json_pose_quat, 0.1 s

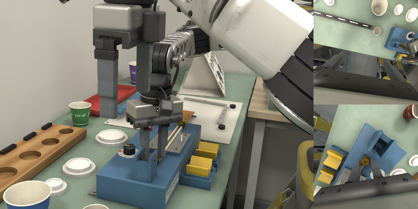R 340 148 906, 0 0 -100, 71 71 0, 29. L 302 394 1112, 0 0 -100, 0 -100 0, 110. Base. Camera 122 837 1261, 28 -90 -32, -95 -31 4
{"right": {"position": [0.340, 0.148, 0.906], "rotation": [0.001, -0.383, -0.924, 0.001], "gripper": 0.029}, "left": {"position": [0.302, 0.394, 1.112], "rotation": [0.001, 1.000, 0.001, 0.000], "gripper": 0.110}, "base": [0.000, 0.000, 0.000]}

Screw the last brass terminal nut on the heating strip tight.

{"right": {"rotation": [0.001, -0.382, -0.924, 0.001], "gripper": 0.019}, "left": {"position": [0.303, 0.393, 1.112]}}
